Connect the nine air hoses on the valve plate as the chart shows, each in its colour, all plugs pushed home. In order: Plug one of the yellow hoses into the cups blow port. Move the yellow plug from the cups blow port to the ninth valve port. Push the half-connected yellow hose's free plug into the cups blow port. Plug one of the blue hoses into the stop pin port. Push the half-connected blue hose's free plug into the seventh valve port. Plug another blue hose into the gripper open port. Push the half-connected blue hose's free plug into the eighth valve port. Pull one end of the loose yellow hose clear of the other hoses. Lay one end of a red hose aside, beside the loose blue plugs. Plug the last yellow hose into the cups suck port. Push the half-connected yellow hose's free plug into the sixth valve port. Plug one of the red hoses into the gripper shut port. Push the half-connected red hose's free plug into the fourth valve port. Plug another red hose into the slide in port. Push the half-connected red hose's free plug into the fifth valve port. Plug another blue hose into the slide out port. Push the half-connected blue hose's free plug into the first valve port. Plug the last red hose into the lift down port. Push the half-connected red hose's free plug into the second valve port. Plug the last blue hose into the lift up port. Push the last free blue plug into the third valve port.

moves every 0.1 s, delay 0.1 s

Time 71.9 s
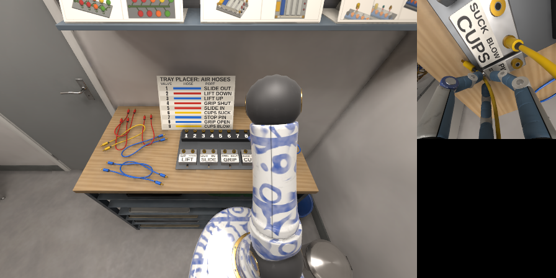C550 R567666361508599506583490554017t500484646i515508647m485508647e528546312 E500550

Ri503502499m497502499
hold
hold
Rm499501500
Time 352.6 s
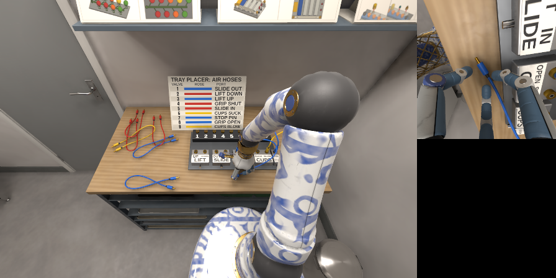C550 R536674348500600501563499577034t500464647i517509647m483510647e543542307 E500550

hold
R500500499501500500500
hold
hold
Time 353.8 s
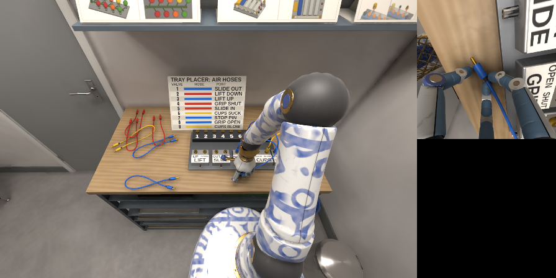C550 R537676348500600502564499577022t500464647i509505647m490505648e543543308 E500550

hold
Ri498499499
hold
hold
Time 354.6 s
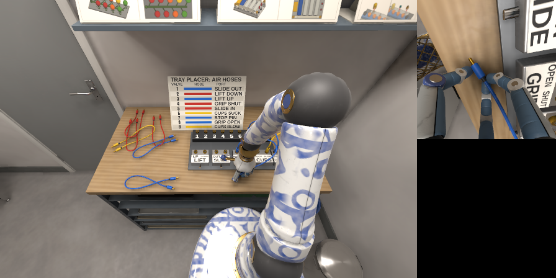C550 R537674347500600502564499577019t500464647i506504646m492504647e543541305 E500550

R499491493i499500500
Ri501500501
hold
hold
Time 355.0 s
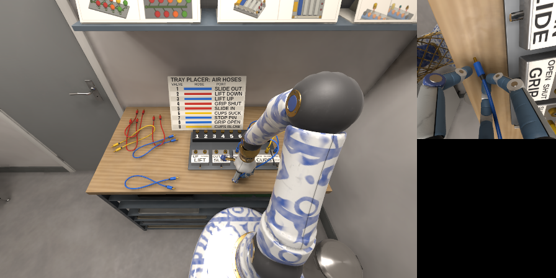C550 R536671345500600502564499577019t500464647i507504647m492504647e543539302 E500550

hold
hold
R500499501498509503500
R500498502497518506500
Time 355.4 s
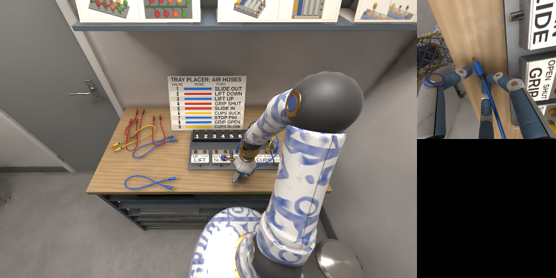C550 R536671345499600501567500574019t500464647i507504647m492504647e543539303 E500550

R501499502496522508500
R502499502495521508500
R502499502493520509500
R501499502492518511500
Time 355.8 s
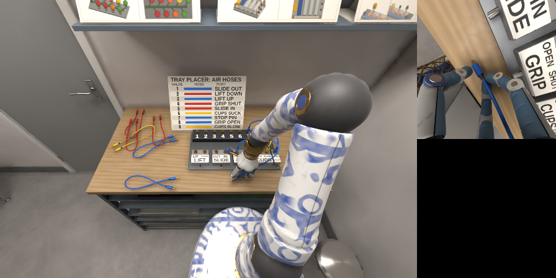C550 R537671346487599495586514549019t500464647i507504647m492504647e549541304 E500550

R502499502491512515500
R504499502491505519500
R505500502491501521500
R505500502491500522500
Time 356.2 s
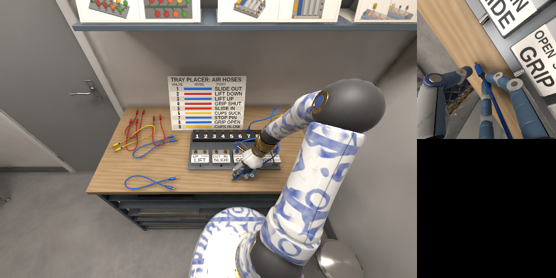C550 R538671346462591485584541536019t500464647i507504647m492504647e562547309 E500550

R504500502491500522500
R503500502492501521500e537530512
R502501501495501514500
hold
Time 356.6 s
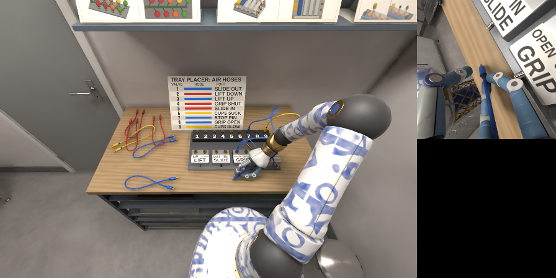C550 R538671347439575476569566530019t500464647i507504647m492504647e575558313 E500550

R499500500
hold
hold
hold
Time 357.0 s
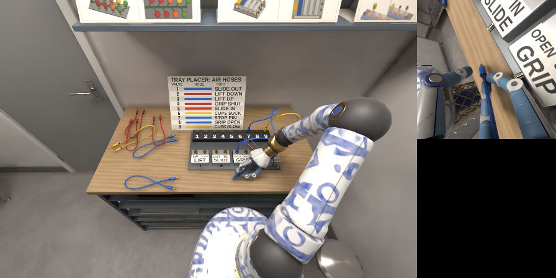C550 R538671347438575476569566530019t500464647i507504647m492504647e576558313 E500550

hold
Rt500504502
hold
Rt500504502
Rt500505502
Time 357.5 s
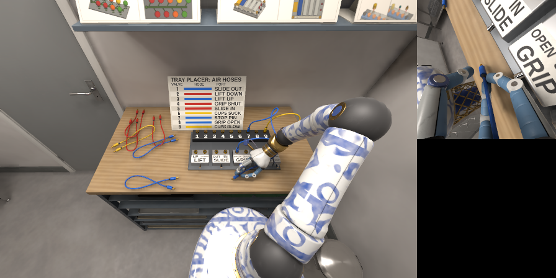C550 R538671347438575476569566530017t500468649i507504647m492504647e576558313 E500550

Rt500506501
Rt500507500
Rt500509499
Rt500510499
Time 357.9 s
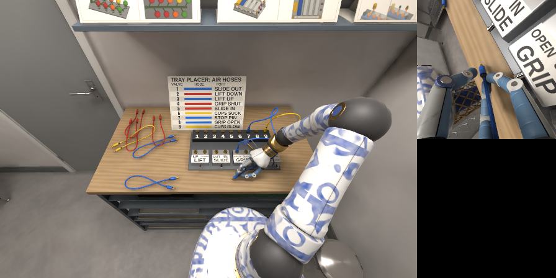C550 R538671347438575476569566530012t500475649i507504647m492504647e576558313 E500550

Rt500509499
Rt500510498
Rt500508498
hold
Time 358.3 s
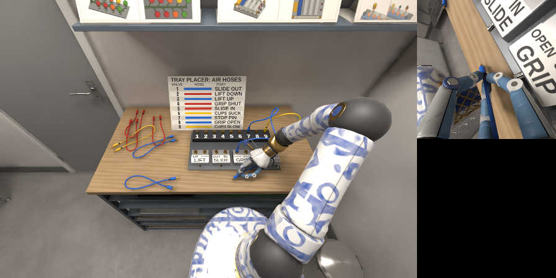C550 R538671347438575476569566530005t500486648i507504647m493505647e576558313 E500550

R500498500500500499500t500508497
R498490499502500494500t500511496
R495480498505500488500t500513495i500499499
R494472497507500484500t500513493i500498498m500498499
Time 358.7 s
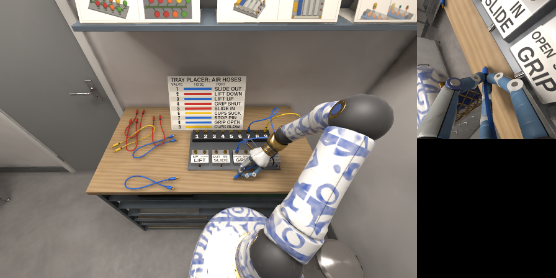C550 R538667347445581479574559532004t500490647i507506648m493506647e570552310 E500550

R494469497507499484500t500513493i500496498m501495499
R494470498506499484500t500510493i498493497m502492497
R494473498506500485500t500507494i496490496m504489496
R495482499504500490500t500504496i496491497m505489495
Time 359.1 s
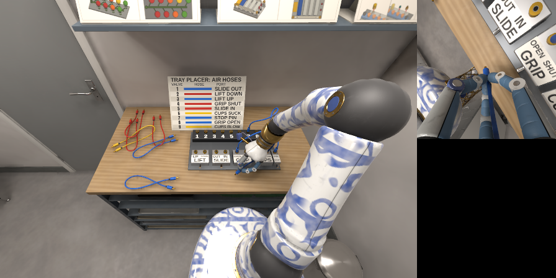C550 R536655346466593487585536537002t500495644i510504647m490503647e554538297 E500550

R498493499501500496500t500499499i496493498m507492495
Rt500494504i498504501m502504500
Rt500495504
R500499500500500500500i497504500
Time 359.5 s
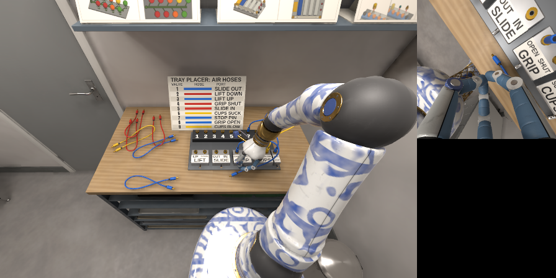C550 R535653346469594488587533537002t500493645i509503647m490502647e552537295 E500550

hold
R500500500
Rm501500500
hold
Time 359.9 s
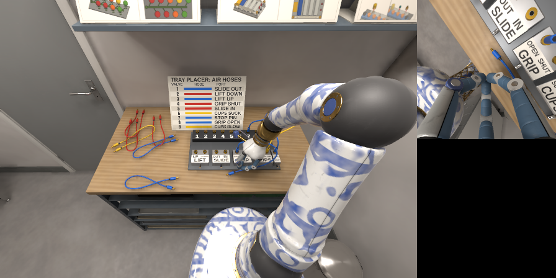C550 R535653346469594488587533537002t500490647i507504647m492504647e552537295 E500550

hold
R500501500
hold
hold
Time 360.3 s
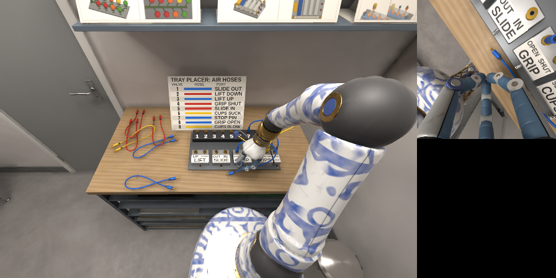C550 R535653346469594488587533537002t500490647i507504647m492504647e552537295 E500550

R500500499
hold
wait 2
Rt500495499i504503500m496503500
hold
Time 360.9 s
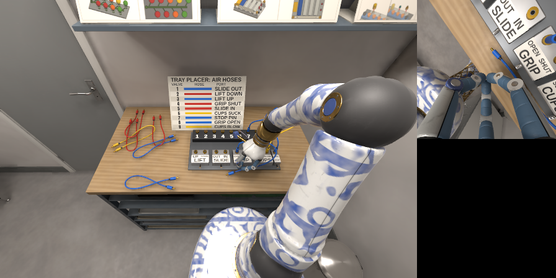C550 R535653346469594488587533537002t500490647i508504647m492504647e552537295 E500550

Rt500495499
Rt500494499i504502500m496502500
Rt500493500i504502500m496502500
Rt500492500i504502499m496502499
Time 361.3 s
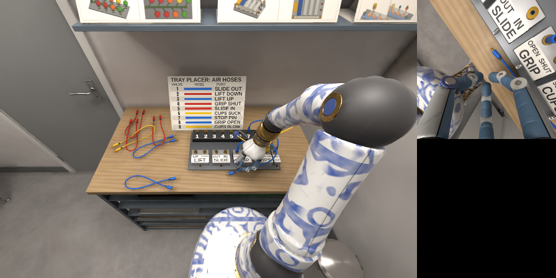C550 R535653346469594488587533537014t500483645i512507647m488507647e552537295 E500550

Rt500491501i504502500m495503500
Rt500490501i504502500
Rt500490501
Rt500490501
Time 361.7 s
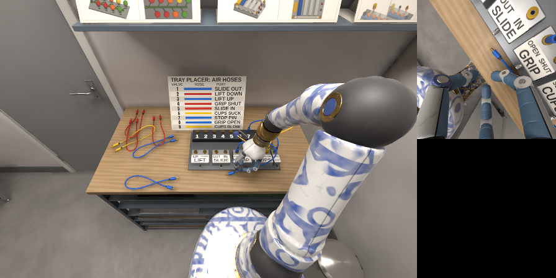C550 R535653346469594488587533537028t500472646i516509647m483510646e552537295 E500550

Rt500490500
Rt500490500
R499501501500500498500t500492500
R493506502503502492500
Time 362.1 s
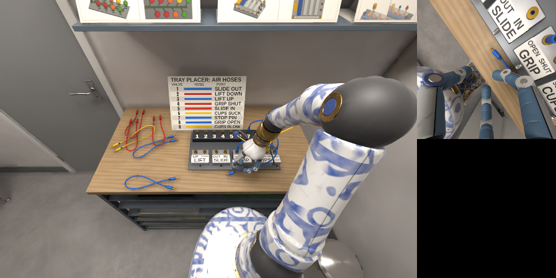C550 R535653346469594488587533537038t500460647i517510647m482510647e552537295 E500550

R486513503505503486500
R481516504506504483500
R481518505506504483500
R483523506506503486500
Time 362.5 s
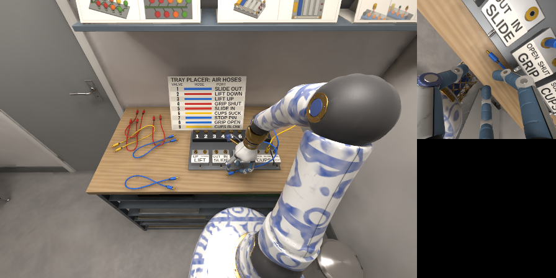C550 R530659348488599496593513534040t500457647i518510647m482510647e543536297 E500550

R486528505505502489500
R493525503503501494500
R498518501
R501509500
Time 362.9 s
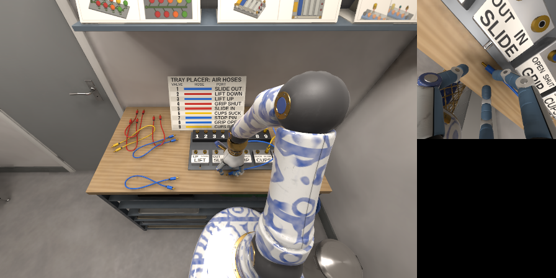C550 R526669349501600501595499532040t500457647i518510647m482510647e537540304 E500550

R501503500
hold
hold
R500506500
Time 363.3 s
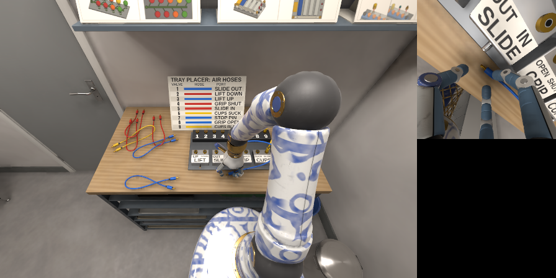C550 R526671349501600501595499532040t500457647i518510647m482510647e537540305 E500550

R499512499
R500514496
R501512492
R500508487
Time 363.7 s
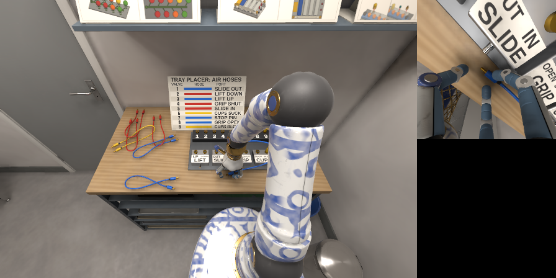C550 R526675348501600501595499533040t500457647i518510647m482510647e536543308 E500550

R500503485i501501500
R500498485
R501495488
R502491494
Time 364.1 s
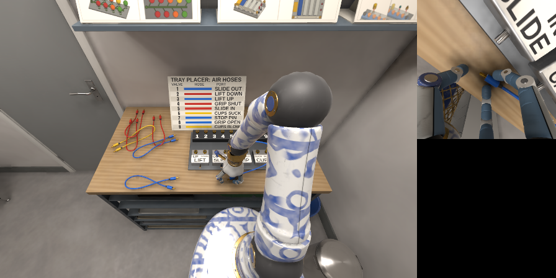C550 R526676342501600501595499533041t500457647i519511647m482510647e536541306 E500550

R504487500
R506486504i499500500
R508487505
R510488506
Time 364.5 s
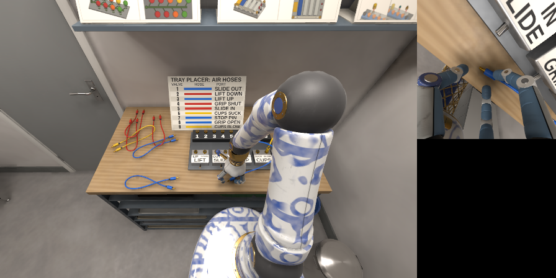C550 R528671343501600501595499533041t500457647i518511647m482510647e538538301 E500550

R511489505
R507494503
R503498502500500499500
hold
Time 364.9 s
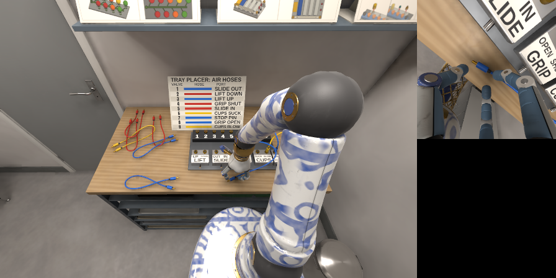C550 R531668344501600501595499532040t500457647i518511647m482510647e539537299 E500550

hold
Rt500496500i499499500m501499500
hold
Rt500497500
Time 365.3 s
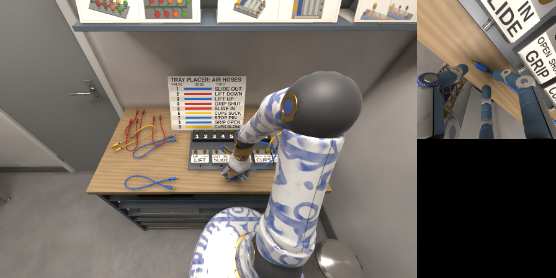C550 R531668344502600501595498533041t500454647i517510647m483510647e539537299 E500550

hold
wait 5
R504510502499499502500
R508518504499497504500
R506515504
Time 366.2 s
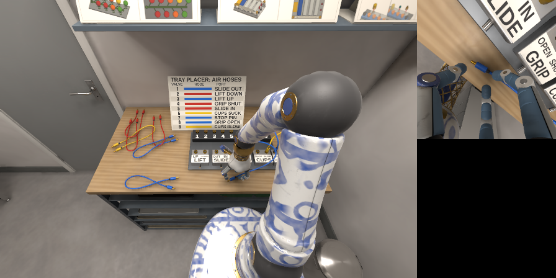C550 R532670345500600500594500534041t500453647i517510647m483509647e541539303 E500550

R502505501
R499500500500500501500
hold
R501500500
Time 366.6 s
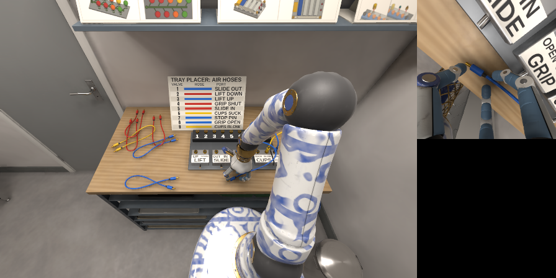C550 R533673346497600500594503535041t500453647i517510647m483509647e543540305 E500550

R501501500
R501506500500499499500
R502511500
R502510500500499499500
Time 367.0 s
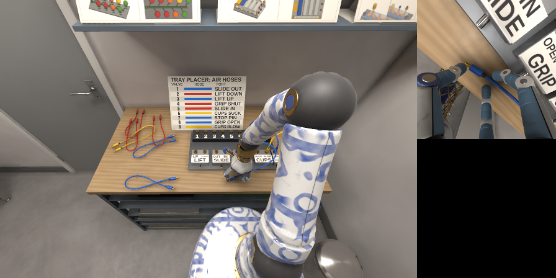C550 R534675346498600500593502536041t500453647i517510647m483509647e542542307 E500550

R501506499
R500503500
hold
hold
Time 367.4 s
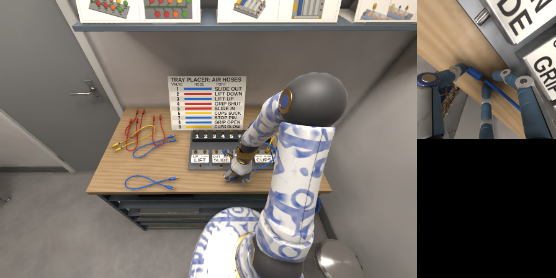C550 R534677346498600500593502536041t500453647i517510647m483509647e542543308 E500550

hold
R500500500
hold
hold
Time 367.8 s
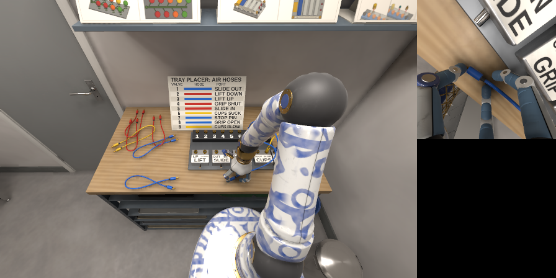C550 R534677346498600500593502536041t500453647i517510647m483509647e542543308 E500550

Ri497498500m503498500
hold
hold
Rt500499500i497498500m503499500
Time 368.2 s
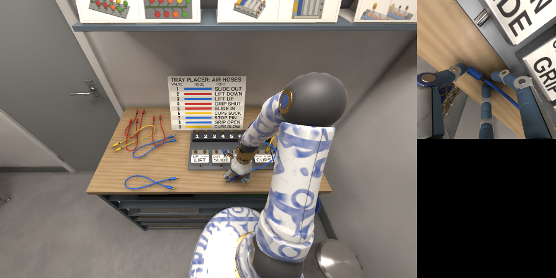C550 R534677346498600500593502536037t500453647i514508647m486508647e542543308 E500550

Ri497498500m503499500
Ri497498500m503499500
Ri497498500m503498500
Ri497498500m503498500
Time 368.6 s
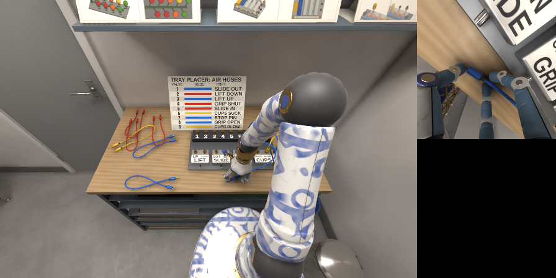C550 R534677346498600500593502536033t500453646i511507647m489507647e542543308 E500550

Ri497498500m503498500
Rt500501501i497498500m503498500
Ri497499500
Rm502499500
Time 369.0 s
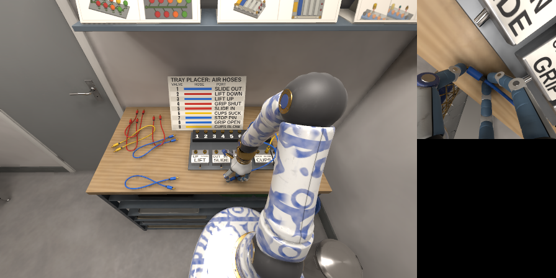C550 R534677346498600500593502536028t500453647i508505647m492505647e542542308 E500550

Rt500501500
Rt500501499i499499499
hold
R501500500499501504500t500500498
